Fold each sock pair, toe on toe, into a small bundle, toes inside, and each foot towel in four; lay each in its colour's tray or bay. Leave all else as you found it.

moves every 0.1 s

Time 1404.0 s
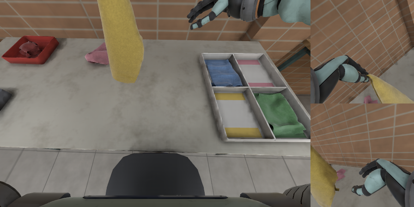C563 R525536340418558501502500600035t513515605i518563606m503563605e618528271 L468489342524594523491526404000t512467606i518457606m503464604e399490276 E500549

hold
hold
hold
hold
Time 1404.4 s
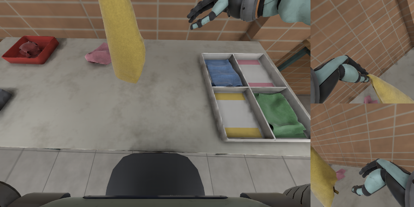C563 R525536340418558501502500600035t513515605i518563606m503563605e618528271 L468489342524594523491526404000t512467606i518457606m503464604e399490276 E500549

hold
hold
hold
hold
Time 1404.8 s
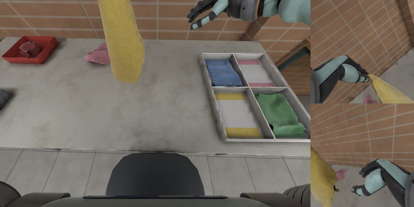C563 R525536340418558501502500600035t513515605i518563606m503563605e618528271 L468489342524594523491526404000t512467606i518457606m503464604e399490276 E500549

hold
hold
hold
hold
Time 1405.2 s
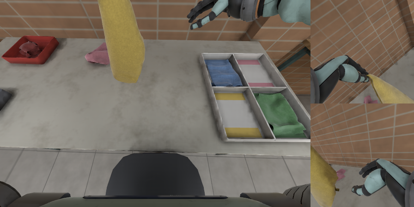C563 R525536340418558501502500600035t513515605i518563606m503563605e618528271 L468489342524594523491526404000t512467606i518457606m503464604e399490276 E500549

hold
hold
hold
hold
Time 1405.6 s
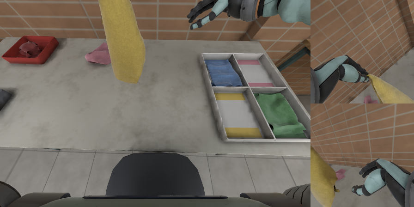C563 R525536340418558501502500600035t513515605i518563606m503563605e618528271 L468489342524594523491526404000t512467606i518457606m503464604e399490276 E500549

hold
hold
hold
hold
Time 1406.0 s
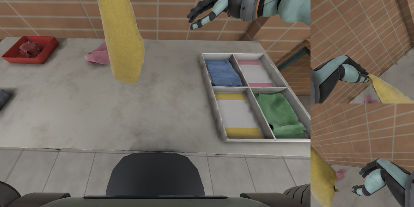C563 R525536340418558501502500600035t513515605i518563606m503563605e618528271 L468489342524594523491526404000t512467606i518457606m503464604e399490276 E500549

hold
hold
hold
hold
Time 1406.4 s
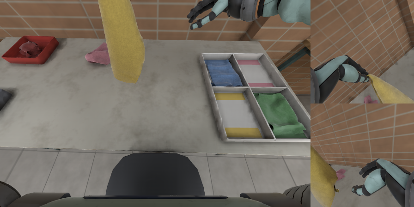C563 R525536340418558501502500600035t513515605i518563606m503563605e618528271 L468489342524594523491526404000t512467606i518457606m503464604e399490276 E500549

hold
hold
hold
L500499499501501502500
L500499500502502504500
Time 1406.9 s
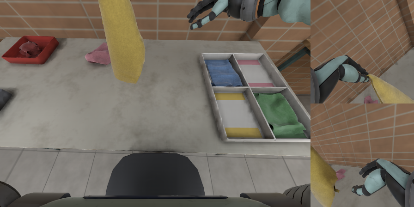C563 R525536340418558501502500600035t513515605i518563606m503563605e618528271 L468489342523594524490527404000t512467606i518457606m503464604e399490276 E500549

L500499501502502505500
L500499501503502506500
L500500501503503507500
L500500500503503508500
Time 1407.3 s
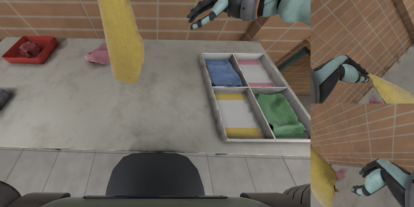C563 R525536340418558501502500600035t513515605i518563606m503563605e618528271 L468490343515595527484529406000t512467606i518457606m503464604e400490277 E500549

L499499501504503508500
L499499501505504509500
L500500502505504510500
L500500503505504511500
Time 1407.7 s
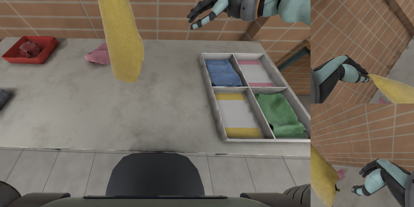C563 R525536340418558501502500600035t513515605i518563606m503563605e618528271 L467490345505595532475532409000t512467606i518457606m503464604e402490278 E500549

L499500502505504511500
L499500502506505511500
L499500502506505512500
L499500502506505513500e503499502
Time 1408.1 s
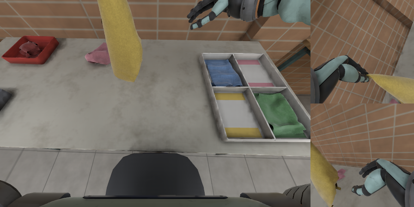C563 R525536340418558501502500600035t513515605i518563606m503563605e618528271 L467490347489590541462535414000t512467606i518457606m503464604e402490279 E500549

L499500502506505513500
L499501502506505513500
L499502503506506514500
L499501504506506514500
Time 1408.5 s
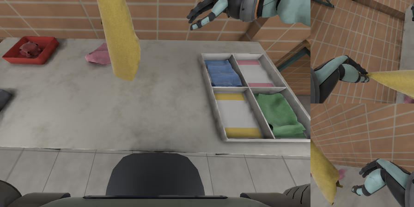C562 R525536340418558501502500600035t513515605i518563606m503563605e618528271 L466491349475582551447533421000t512467606i518457606m503464604e403491280 E500549

L499501503507505513500
L499501502507505513500
L498501503506505514500
L498501503506506514500
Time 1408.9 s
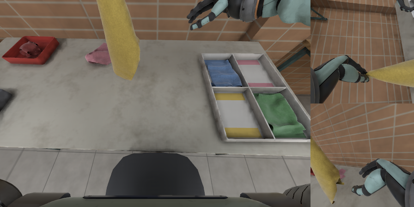C562 R525536340418558501502500600035t513515605i518563606m503563605e618528271 L465492351463570561435528429000t512467606i518457606m503464604e403492281 E500549

L499501503506506513500
L499502503506505512500
L498502503506505512500
L498501502505505512500
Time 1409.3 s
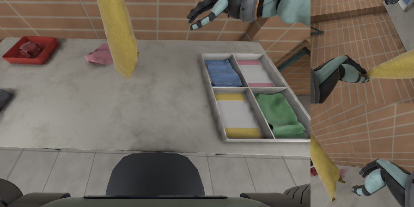C562 R525536340418558501502500600035t513515605i518563606m503563605e618528271 L465493354457556571424520438000t512467606i518457606m503464604e401494282 E500549

L498501502505504511500
L498501502505504511500
L499501502505504510500
L499501502505504509500
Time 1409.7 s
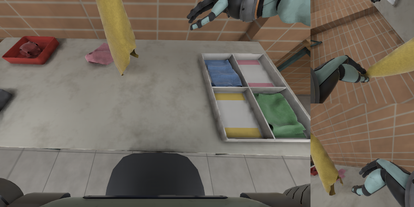C562 R525536340418558501502500600035t513515605i518563606m503563605e618528271 L464494356453542578418512444000t512467606i518457606m503464604e400496282 E500549

L498500502504504509500
L498500502503503508500
L499500501503503507500
L499500501503503506500
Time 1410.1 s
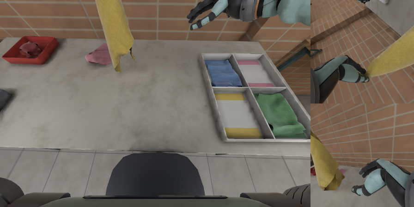C562 R525536340418558501502500600035t513515605i518563606m503563605e618528271 L464494357453532582414504449000t512467606i518457606m503464604e399498283 E500549

L498500501503502505500
L499500500502501504500
L499500499501501503500
hold
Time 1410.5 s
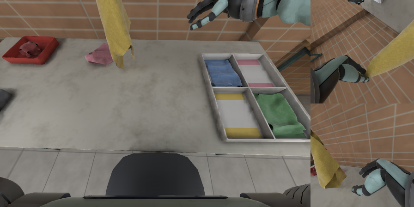C562 R525536340418558501502500600035t513515605i518563606m503563605e618528271 L463494358453527584413500451000t512467606i518457606m503464604e398499283 E500549

hold
hold
hold
hold
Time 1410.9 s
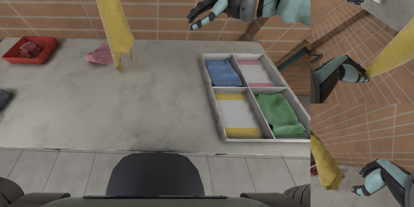C562 R525536340418558501502500600035t513515605i518563606m503563605e618528271 L463495358453526584413500451000t512467606i518457606m503464604e398499283 E500549

hold
hold
hold
hold
